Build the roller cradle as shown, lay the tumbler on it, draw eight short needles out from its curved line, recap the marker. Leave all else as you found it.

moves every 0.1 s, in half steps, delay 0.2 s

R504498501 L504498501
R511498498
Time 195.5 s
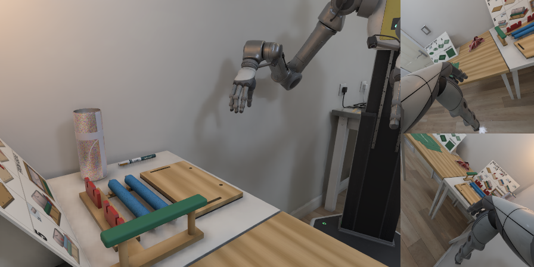C516 R544545494500600499448499414104t509490633i525612635m507613635r489613631e610523577 L607530388500600500551500586103t509510633i525388635m506387635r489387631e703456387

R522500493500496500500
R540500489498494501500
R557502485498492501500
R571504480498490501500
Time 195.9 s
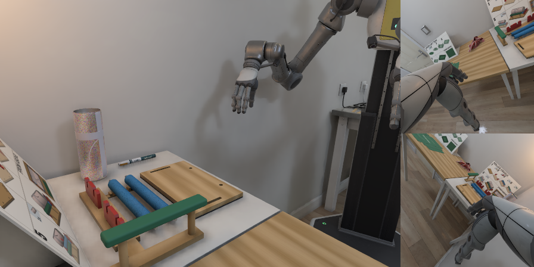C516 R547545492500600499450499413104t509490633i525612635m507613635r489613631e611523577 L608530388500600500551500586103t509510633i525388635m506387635r489387631e703456387

R580504476496488501500
R584506475496488501500
R584508475496488501500e543518494
R582508475496486499500
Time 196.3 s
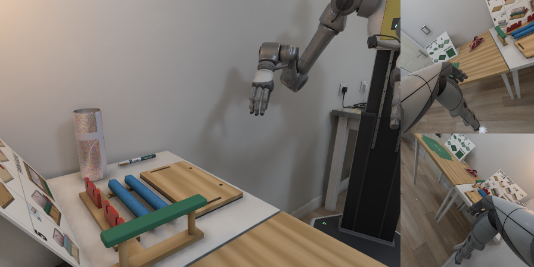C516 R562547488499600497457496410104t509490633i525612635m507613635r489613631e619526579 L608530388500600500551500586103t509510633i525388635m506387635r489387631e703456387

R582508475498486500500
R582508475498488501500
R584508475496488501500e549512492
R586506478496486501500
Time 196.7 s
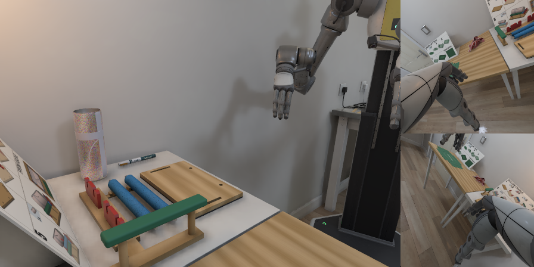C516 R580549481498600494466494406104t509490633i525612635m507613635r489613631e628529578 L608530388500600500551500586103t509510633i525388635m506387635r489387631e702456387

R584506477496486501500
R579506480496488499500
R573504481498490500500
R558504483498492500500
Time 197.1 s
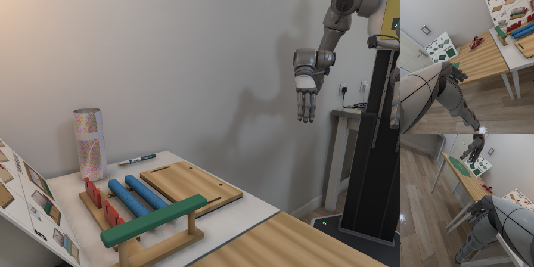C516 R598551476498600491475491404104t509490633i525612635m507613635r489613631e639531577 L608530388500600500551500586103t509510633i525388635m506387635r489387631e702456387

R542504490498492500500e525504492
R526502494
hold
hold
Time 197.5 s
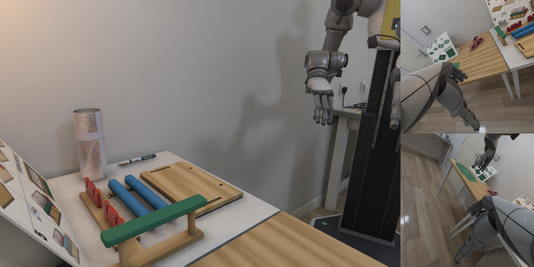C516 R608552473498599490481490402104t509490633i525612635m507613635r489613631e647532576 L608530388500600500551500586103t509510633i525388635m506387635r489387631e702456387

hold
hold
hold
R504498501
hold
R504498501
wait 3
L502500507503498503500
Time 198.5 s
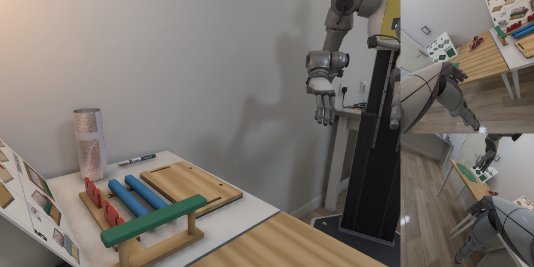C516 R609552473498599490481490402104t509490633i525612635m507613635r489613631e648532576 L608530388500600500551500586103t509510633i525388635m506387635r489387631e702456387

L502508519511496505500
L500516533521494507500e506518501
L498522549532488512500
L496524567545482517500e514536501
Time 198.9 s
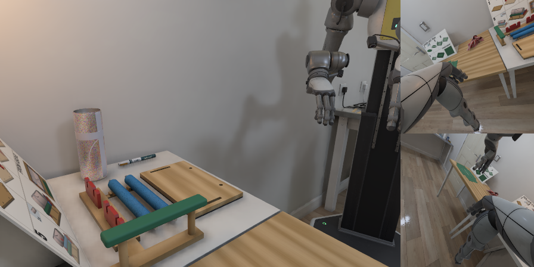C516 R609552473498599490481490402104t509490633i525612635m507613635r489613631e648532576 L607532391498600506549496587103t509510633i525388635m506387635r489387631e703457387

L493522581555478520500e518542500
L490516590565472522500e524552504
L487504596577462523500e532562506
L481488592587454523500e537568509
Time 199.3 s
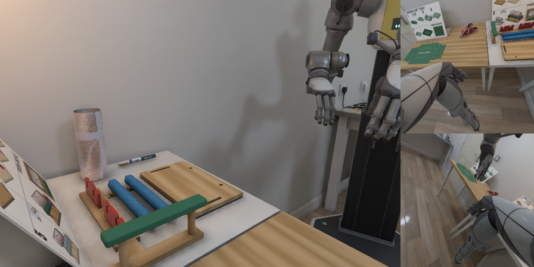C516 R609552473498599490481490402104t509490633i525612635m507613635r489613631e648532576 L605537408483590539539470587103t509510633i525388635m506387635r489387631e706464388

L478472581597446524500e542576512
L475454560606438522500e549580518
L474442531615430520500e554584524
L473432493622422515500e556586530
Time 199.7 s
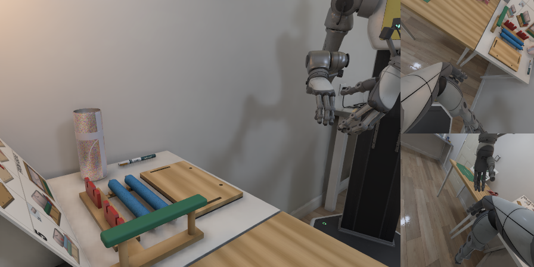C516 R609552473498599490481490402104t509490633i525612635m507613635r489613631e648532576 L599532428449545573519422560103t509510633i525388635m506387635r489387631e713478389

L475424453631414514500e557584535
L478414414638408515500e551574535
L484410387640408518500e542558531
L496416375633414518500
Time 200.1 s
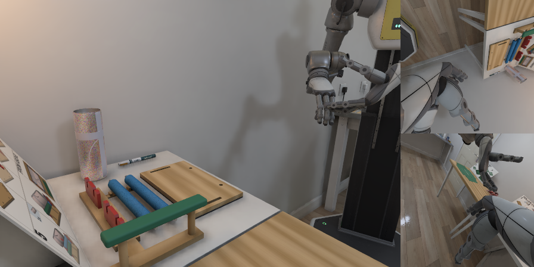C516 R609552473498599490481490402104t509490633i525612635m507613635r489613631e648532576 L591514423409480537514403480103t509510633i525388635m506387635r489387631e724494395

R501498502 L510436375631420520500
L526464379631422520500
L543494385633426520500
L556524398631428520500
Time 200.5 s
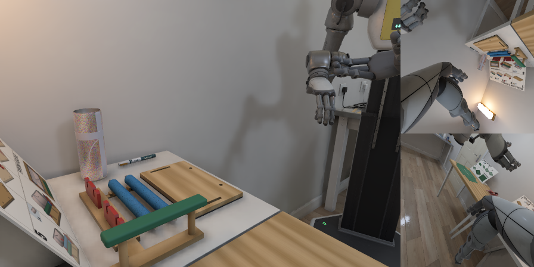C516 R609552473498599490481490402104t509490633i525612635m507613635r489613631e648532576 L590498392417477450555461426103t509510633i525388635m506387635r489387631e730502399

L566552417627428519500e509526521
L571570437622426515500e509516515
L576580459614426514500e507514512
L579586482604428511500e507514512
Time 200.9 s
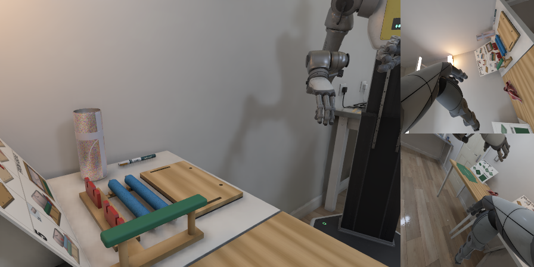C516 R609552473498599490481490402104t509490633i525612635m507613635r489613631e648532576 L603508370455539420588530465103t509510633i525388635m506387635r489387631e734506401

L580586501595428507500e506512510
L578580517586430503500e502508507
L576572527577430498500e503504503
L572554524563432495500e500498498
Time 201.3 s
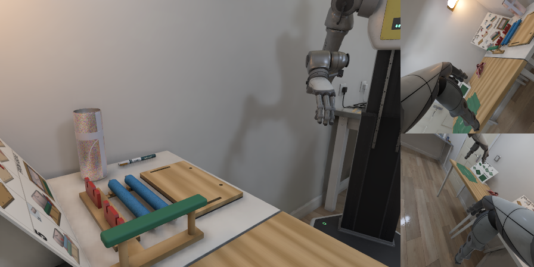C516 R609552473498599490481490402104t509490633i525612635m507613635r489613631e648532576 L621529367485589456584535542103t509510633i525388635m506387635r489387631e736509404

L565534512547436495500e498490491
L555518495530442495500e498484485
L546504482517450496500e494480482
L537496476509456498500e494480482
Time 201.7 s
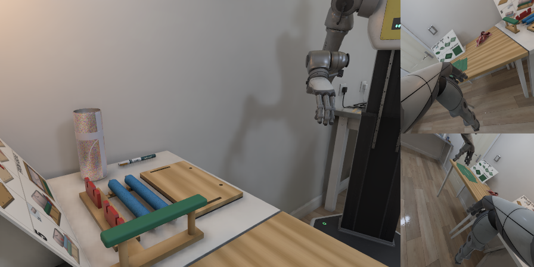C516 R609552473498599490481490402104t509490633i525612635m507613635r489613631e648532576 L636541372498600494552506585103t509510633i525388635m506387635r489387631e738510404

L531492475504462499500e494480484
L524490477500470498500e493482486
L516490483500480500500
L510494492500488500500e496492493
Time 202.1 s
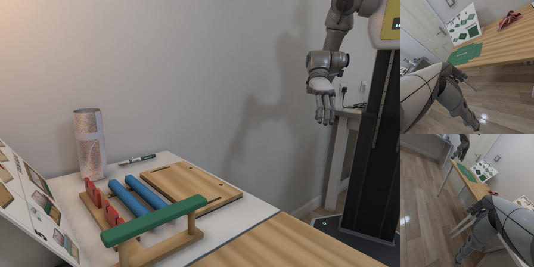C516 R609551473498599490481490402104t509490633i525612635m507613635r489613631e648532576 L644541367499600500523500597103t509510633i525388635m506387635r489387631e738506401

L507496498
hold
hold
hold
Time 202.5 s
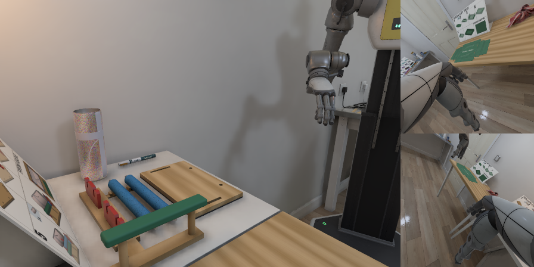C516 R609552473498599490481490402104t509490633i525612635m507613635r489613631e648532576 L646540365500600501515500599103t509510633i525388635m506387635r489387631e737504399

hold
hold
L501496502
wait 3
B502500498
B507500494
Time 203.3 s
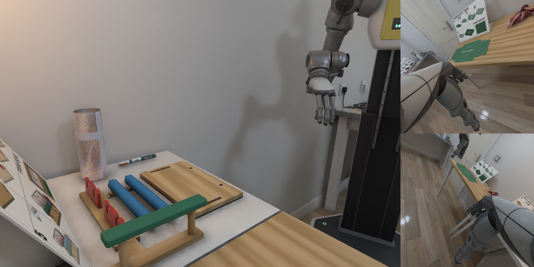C516 R609552473498599490481490402104t509490633i525612635m507613635r489613631e648532576 L645539365500600500515500599103t509510633i525388635m506387635r489387631e737504399

B513501489
B520501483
B526501477
B532501472
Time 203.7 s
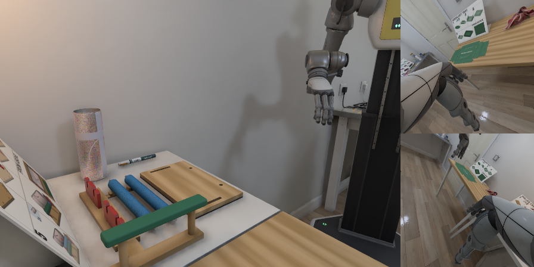C516 R607551472498599490479489403104t509490633i525612635m507613635r489613631e647532574 L642539364500600500517500599103t509510633i525388635m506387635r489387631e734504396

B537501468
B542501464
L501498502 B547502460
B551502456
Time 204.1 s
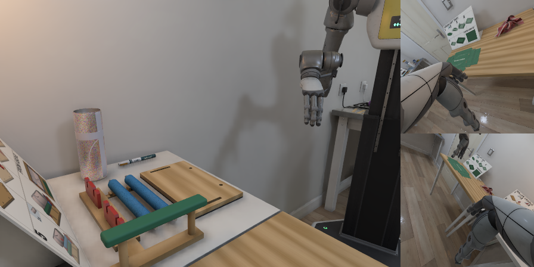C516 R597551468497599490471490405104t509490633i525612635m507613635r489613631e645532567 L622539358500600500525500597103t509510633i525388635m506387635r489387631e716504383

B554501453
B557501451
B559501449
B560501447
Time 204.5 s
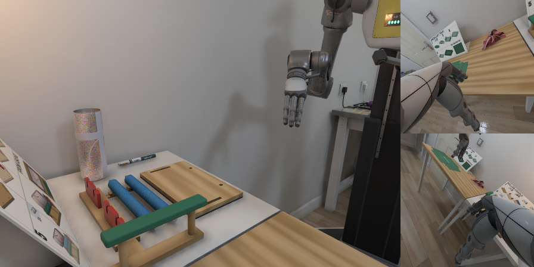C516 R580551465496599491459490409104t509490633i525612635m507613635r489613631e641532556 L590540352500600501538500593103t509510633i525388635m506387635r489387631e687504364

B561500447
B561500447
B561501447
B559501448
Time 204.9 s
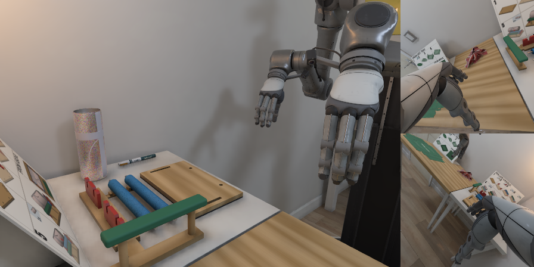C516 R558551464494599491445490417104t509490633i525612635m507613635r489613631e633532544 L551540350500600501552500585103t509510633i525388635m506387635r489387631e648504347

B558501450
B555501453
B552501455
B548501458
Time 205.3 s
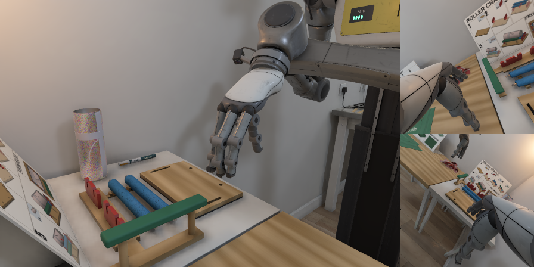C516 R537552466493599492433490427104t509490633i525612635m507613635r489613631e624532534 L512540355500600501565500576103t509510633i525388635m506387635r489387631e608504336

B544501462
B538501467
B533502471
B528502476
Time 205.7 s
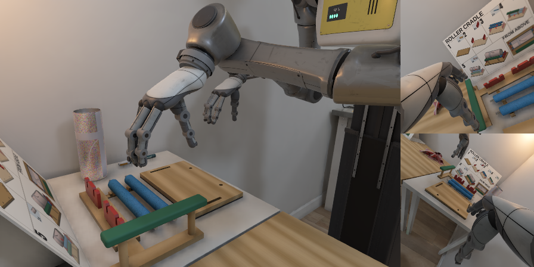C516 R520552470492599493424490436104t509490633i525612635m507613635r489613631e616532526 L481540364500600501574500567103t509510633i525388635m506387635r489387631e574504333

B522501481
B515500487
B509500492
hold
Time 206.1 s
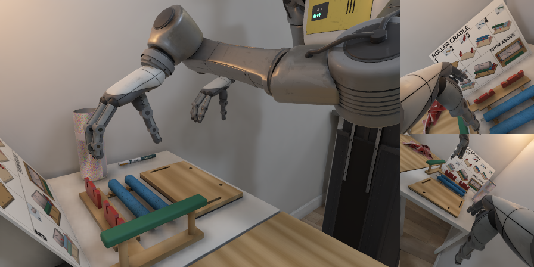C516 R511552473492599494419490442104t509490633i525612635m507613635r489613631e610532522 L464540370500600501579500561103t509510633i525388635m506387635r489387631e554504332

hold
hold
hold
hold
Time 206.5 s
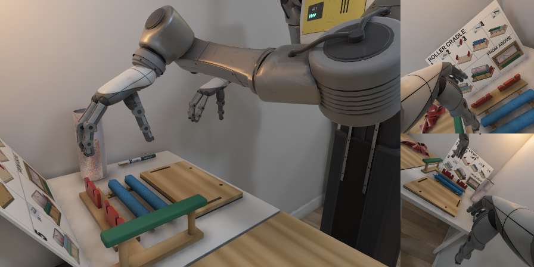C516 R509551475492599494418490443104t509490633i525612635m507613635r489613631e609532522 L461539372500600500580500560103t509510633i525388635m506387635r489387631e550504332

hold
hold
hold
hold
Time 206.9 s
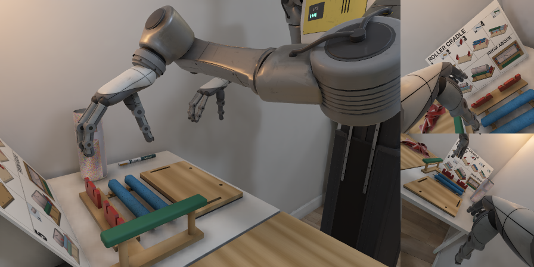C516 R509552474492599494418490443104t509490633i525612635m507613635r489613631e609532522 L460540372500600501580500560103t509510633i525388635m506387635r489387631e550504333

hold
R502502500 L502500500
R502512500e496514499 L502512500e498512501
R502526500e496532499 L502528500e498530501
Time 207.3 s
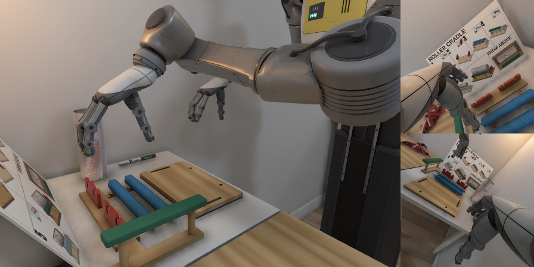C516 R509552474492599494418490443104t509490633i525612635m507613635r489613631e609532522 L461539372500600501580500560103t509510633i525388635m506387635r489387631e550504333

R502540499e496542499 L502542499e500542502
R500548498e500542500 L502548499e501544502
R502548500e500540500 L502546500e501542502
R502542500e498540500 L502540500e500540502
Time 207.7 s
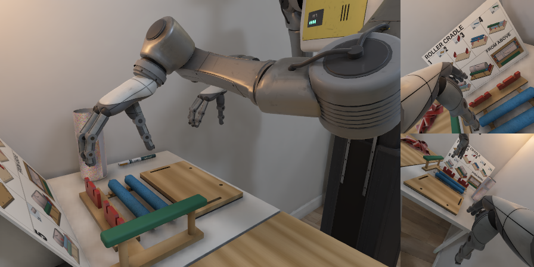C516 R509557474492599494418490443104t509490633i525612635m507613635r489613631e609537521 L461546372500600500580500560103t509510633i525388635m506387635r489387631e550510333

R502532500e494542499 L502532500e498536500
R502518500e492536500 L502518500e494528499
hold
hold
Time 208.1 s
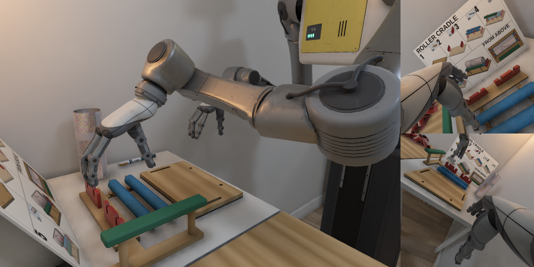C516 R509567474492599494418490443104t509490633i525612635m507613635r489613631e609546521 L461555372500600501580500560103t509510633i525388635m506387635r489387631e550519333

hold
hold
L502500499
L501502496t501496501i500504501m500504500r500504500
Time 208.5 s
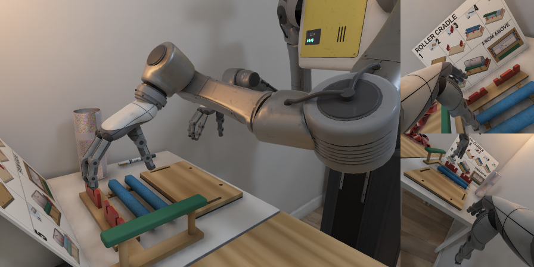C516 R509568474492599494418490443104t509490633i525612635m507613635r489613631e609548522 L461556372500600500580500560103t509510633i525388635m506387635r489387631e550520333

L499506494t501493501i500507501m500507500r500507500
L496512491t501491500i500509500m500510500r500510500
L495516488500498500500t502490500i500510500m500511500r500510500
L493520486t502490500i500510500m500511500r500511500
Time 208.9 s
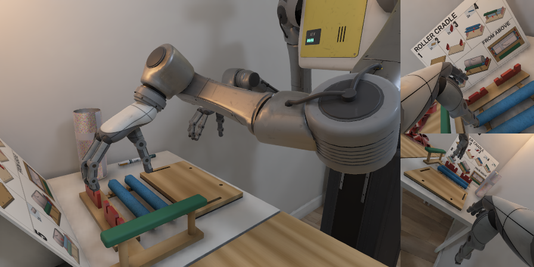C516 R509568474492599494418490443104t509490633i525612635m507613635r489613631e609548522 L460557371500600501580500560094t510504634i525394636m506393635r489392631e550521332

L489522485t502490500i500510500m500511500r500511500
L490524483t502490500i500510500m500510500r500511500
L491524485500498502500t502490500i500510500m500510500r500510500
L495524488t502490500i500510500m500511500r500510500
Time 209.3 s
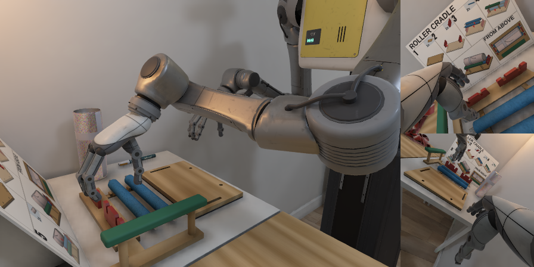C516 R509568474492599494418490443104t509490633i525612635m507613635r489613631e609548522 L458562368500600501579499561068t512492634i525407636m506407635r489407631e551521333

L496524491t502490500i500506500m500505500r500505500
L499526496t500498500i500505500m500505500r500505500
L500528498t500498500i500504499m500504500r500504500
L500528500t500498500m500502500
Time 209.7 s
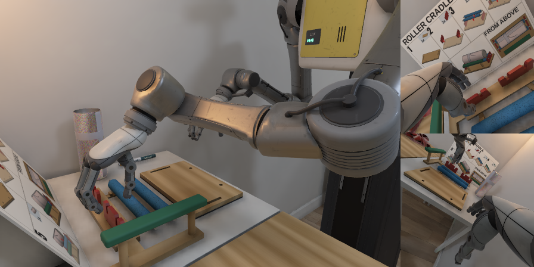C516 R509568474492599494418490443104t509490633i525612635m507613635r489613631e609548522 L456568366500600500579500562045t514479634i525418636m506418635r489417631e551522333

L500528500t501482497i499510498m500504499e499504504
L500526500t500499500i500500501m500501500
L500522498t500493499i500503500m500503500
L502516499t499507501i501496500m500499500
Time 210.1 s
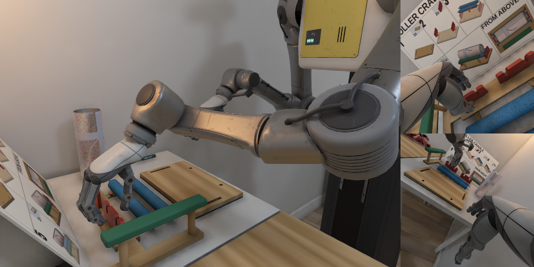C516 R509568474492599494418490443104t509490633i525612635m507613635r489613631e609548522 L456574366500600500579500562030t515471633i524426634m506422635r489421631e552524334

L502512499i500497500m500499500
hold
hold
hold
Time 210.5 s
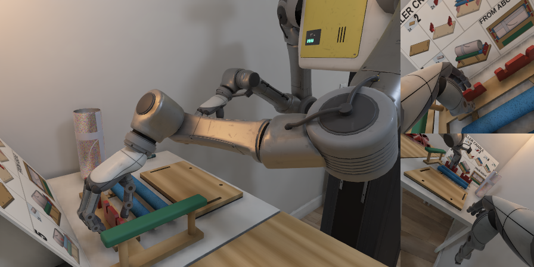C516 R509568474492599494418490443104t509490633i525612635m507613635r489613631e609549522 L455578365500600500579500562037t514476634i525422635m506422635r489421631e553525335

Lt500497500i500503500m500503500r500504500
Lt501496500i500505500m500504500r500505500
Lt501496500m500504500r500505500
Lt501496500i500505500m500504500r500505500
Li500505500m500504500r500505500
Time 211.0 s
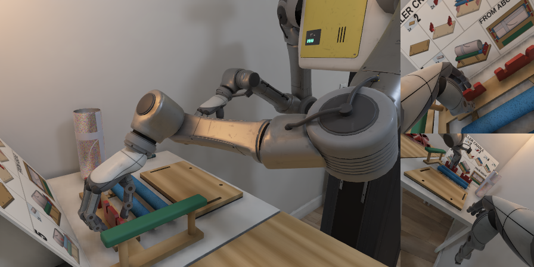C516 R509568474492599494418490443104t509490633i525612635m507613635r489613631e609549522 L455578365500600500579500562032t515474634i524425635m506425635r489425631e553525335

Lt500497500i500505500m500504500r500505500
Lt500497500i500505500m500504500r500505500
Lt500497500i500505500m500504500r500505500
Lt500497500i500505500m500505500r500505500
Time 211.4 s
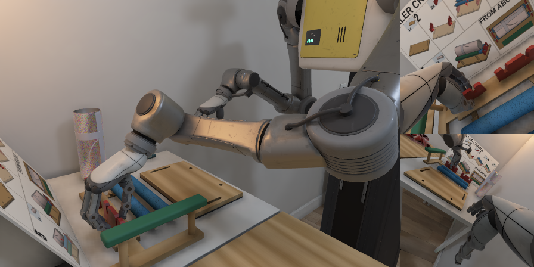C516 R509568474492599494418490443104t509490633i525612635m507613635r489613631e609549522 L455578365500600500579500562023t515470634i524431635m506430635r489431631e553525335

Lt501497500i500505500m500505500r500505500
Lt501496500i500505500m500505500r500505500
Li500505500m500505500r500505500
Lt501496500i500505500m500505500r500505500
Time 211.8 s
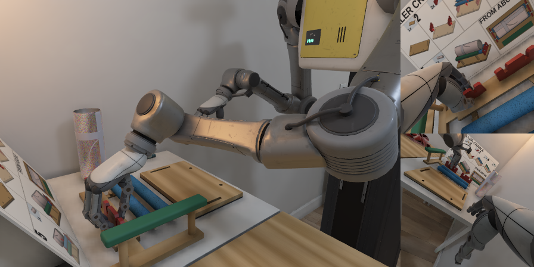C516 R509568474492599494418490443104t509490633i525612635m507613635r489613631e609549522 L455578365500600500579500562013t516466634i524437636m506436635r489437631e553525335

Lt501496500i500506500m500505500r500505500
Lt500499500m500505500
Lt501493498i499505498m500501499r500502499
Lt503475490i497513493m500505496r500504498
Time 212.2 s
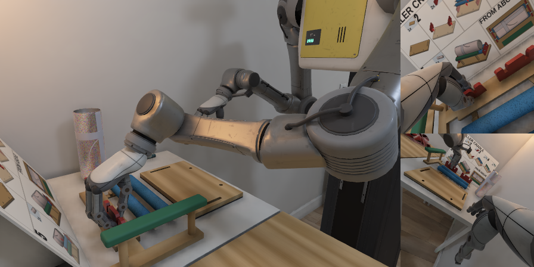C516 R509568474492599494418490443104t509490633i525612635m507613635r489613631e609549522 L455578365500600500579500562005t516464634i525442636m506442635r489443632e553525335

Lt505460480i496521489m499509495r500506497
Lt506457476i495524487m499511494
Lt506458477
L504498501t505459478i495526487m500511494r500507497
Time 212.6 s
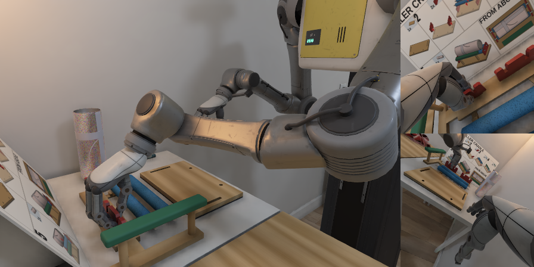C516 R509568474492599494418490443104t509490633i525612635m507613635r489613631e609549522 L455578365500600500579500562002t517461633i524443635m506443634r489443631e553525335

Lt505459478
Lt505459477
L502496500t505459477i494525486
L502494500t505459477
L504488501t505459477
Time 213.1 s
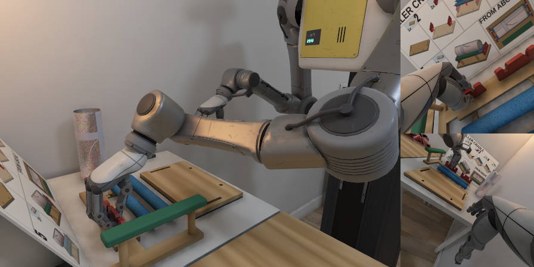C516 R509568474492599494418490443104t509490633i525612635m507613635r489613631e609549522 L455578365500600500579500561001t517461633i525443636m506443634r488443632e553525335

L504484501t505459477
L505474503t505459477
L507460506t505459477
L513452507t505459477
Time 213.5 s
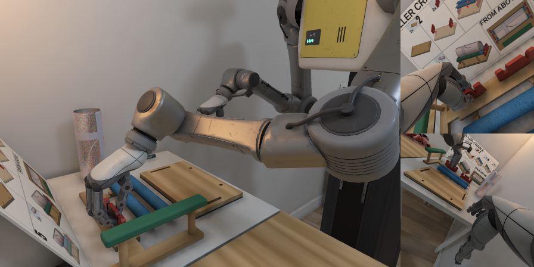C516 R509568474492599494418490443104t509490633i525612635m507613635r489613631e609549522 L456576365499600500579500561001t517461633i525443636m506443634r488443632e553525335

L518450509500502500500t505459477e498486485
L522458510500508500500t505459477
L522472510499514498500t505459478
L524486510500518498500t505459478
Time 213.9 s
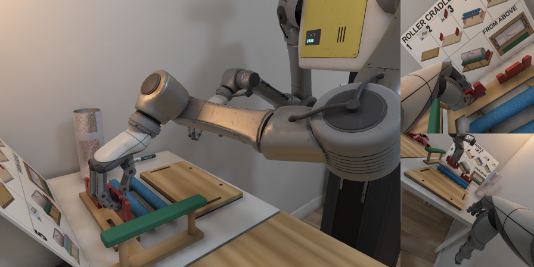C516 R509568474492599494418490443104t509490633i525612635m507613635r489613631e609548522 L458567367499600500579500561001t517461633i525443636m506443634r488444631e553523332

L525492508500522500500t504459478
L524496510500524500500t504459478r501508497
L526498511500522498500t504459478
L524496510500522500500t504459478m500510495
